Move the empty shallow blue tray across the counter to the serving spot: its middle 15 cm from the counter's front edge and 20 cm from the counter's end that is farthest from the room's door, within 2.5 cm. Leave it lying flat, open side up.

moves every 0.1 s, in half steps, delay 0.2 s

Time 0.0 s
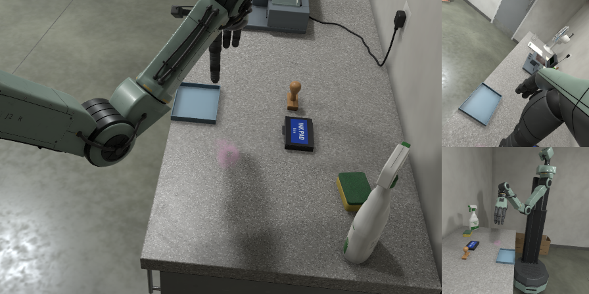C544 R510672493500600500508500600115t519487648i527625649m505626650r484626645e458663417

hold
R500500500501500496500
R498502500503498490500
R494504501504496483500
R492508501507494477500
R492514499508492471500
R494520499508492467500
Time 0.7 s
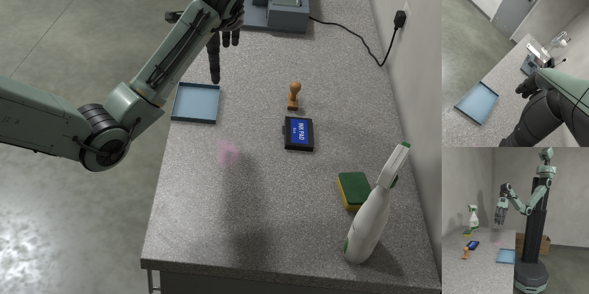C544 R510673493512599504505496600115t519487648i527625649m505626650r484626645e453668415

R494526501508492465500
R494532501508490465500
R494538503506490465500
R494546503506490465500
R495558505505490463500
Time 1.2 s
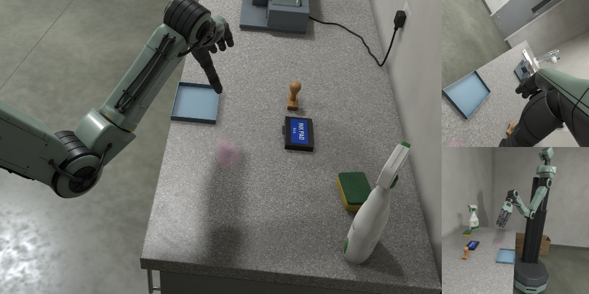C544 R510681494546588514492489599115t519487648i527625649m505626650r484626645e440679408

R493568505503488463500
R493580505500488466500
R495594505498486466500
R497596504494484471500
R500588502489484479500
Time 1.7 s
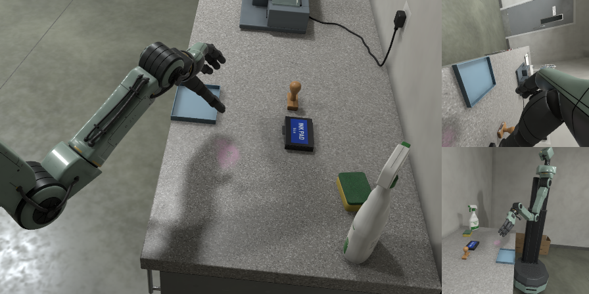C544 R509699495568570520479493597115t519487648i527625649m505626650r484626645e425688396

R500564500488486487500
R500536500489490493500
R498514500494494497500
R498502500498496500500
hold
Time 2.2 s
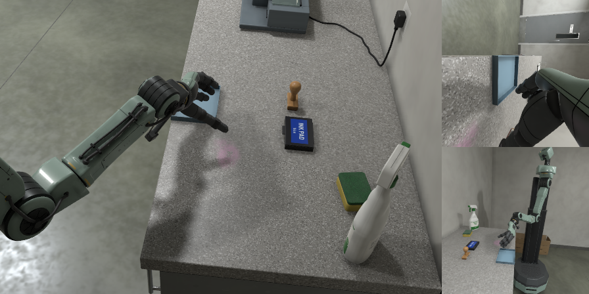C544 R510714496574563522468505595115t519487648i527625649m505626650r484626645e422689394

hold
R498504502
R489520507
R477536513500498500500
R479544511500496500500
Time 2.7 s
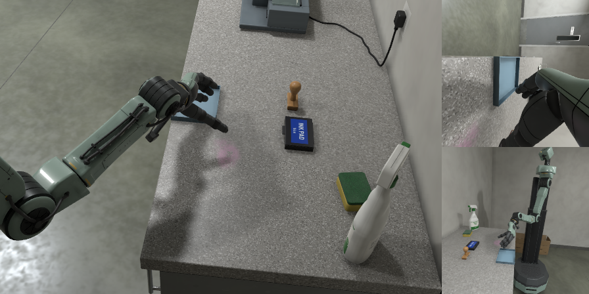C544 R508717497573564522467505594115t519487648i527625649m505626650r484626645e422689394

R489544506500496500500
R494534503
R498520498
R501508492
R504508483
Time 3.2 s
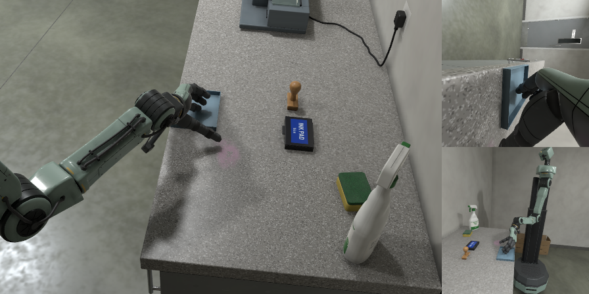C544 R505725498573564524465505593115t519487648i526626649m505626650r484626645e420689393

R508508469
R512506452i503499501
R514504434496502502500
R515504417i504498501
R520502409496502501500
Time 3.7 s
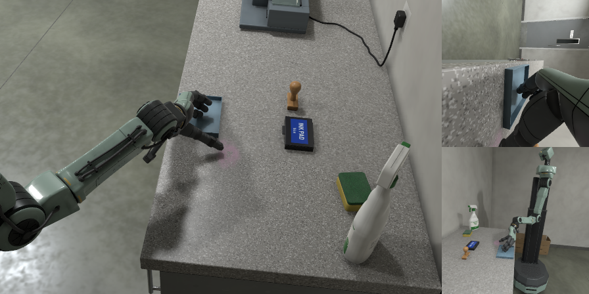C544 R507725488572565524465504594115t519487648i526626649m505626650r484626645e418691387

R524500404496502501500
R528500402i503499501
R529500397496504501500
R527502394
R523506394496504502500
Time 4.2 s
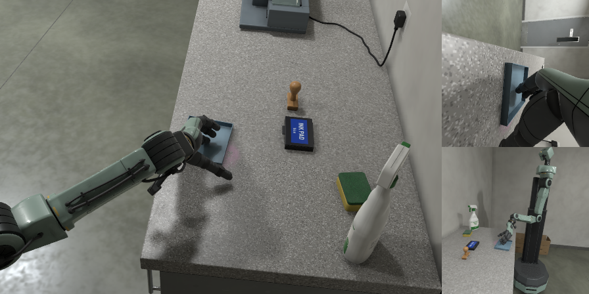C544 R514725459572565523466504594115t519487647i528626649m505626650r484626645e412693378

R523506396i501498501
R523504398494504501500
R522504406i501497501
R520506419496504501500
R516506433i501497501
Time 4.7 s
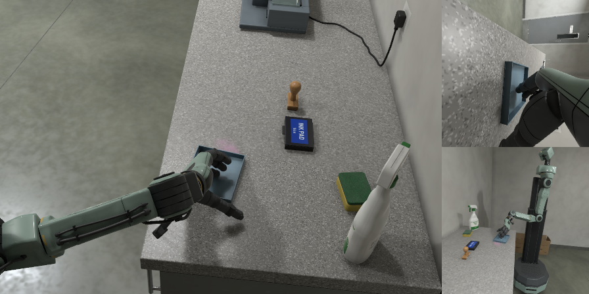C544 R520725432572566522468504595115t519487647i527626649m505626650r484626645e408693373

R509506448
R506506465i502496501
R503506479
R503506490
hold
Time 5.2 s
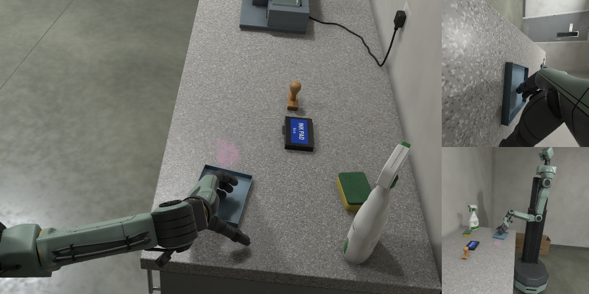C544 R522725421572567521469503595115t519487647i526626648m505626650r484626645e408693373

hold
R501504506i504495502
R500504512i504494502
R502506516i504494502
R502506518496502501500i504494502
R502508516i504494502
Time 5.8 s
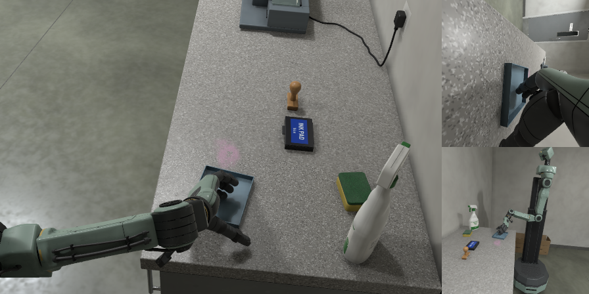C544 R522725423572567521469503595115t519487647i526622650m505626650r484626645e409693373

R502508512
R501508506i504496501
hold
hold
R502486500
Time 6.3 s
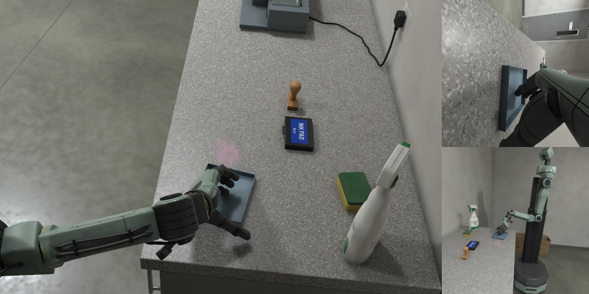C544 R522725426571567521470503595115t519487647i526618651m505626650r484626645e409693373

R502462498
R498438498496500499500i501503499
R488426498i498508498
R475424495i497509498
R465432492
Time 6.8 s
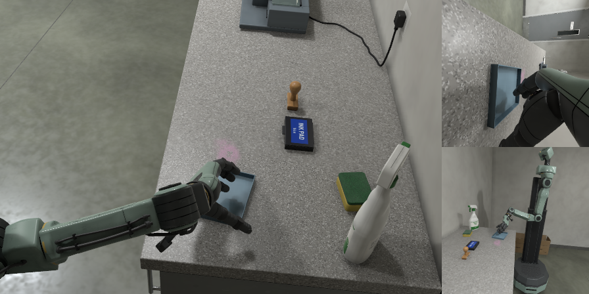C544 R521715425572567519470505595115t520487647i530618651m505626650r484626645e410693373

R461446491
R465460492
R479478495
hold
R500500500
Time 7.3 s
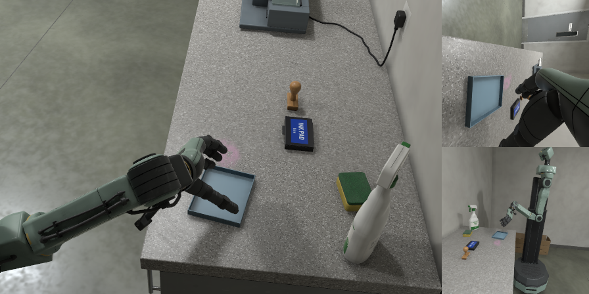C544 R512699423572567519470505595115t520487647i527624649m505626650r484626645e407693373

hold
hold
hold
hold
hold
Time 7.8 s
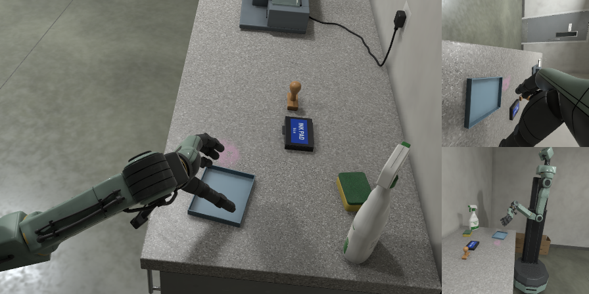C544 R512699423572567519470505595115t520487647i527624649m505626650r484626645e407693373

hold
hold
hold
hold
hold
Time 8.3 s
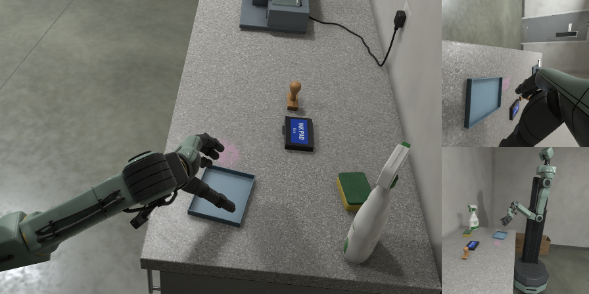C544 R512699423572567519470505595115t520487647i527624649m505626650r484626645e407693373

hold
hold
hold
hold
hold
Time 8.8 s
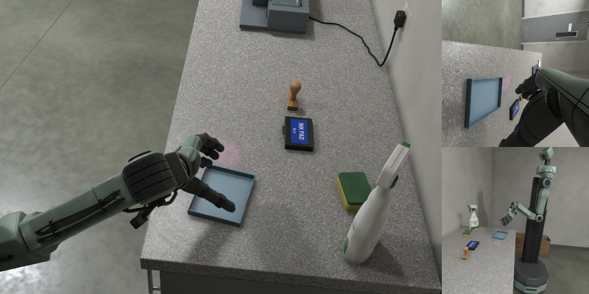C544 R512699423572567519470505595115t520487647i527624649m505626650r484626645e407693373

done
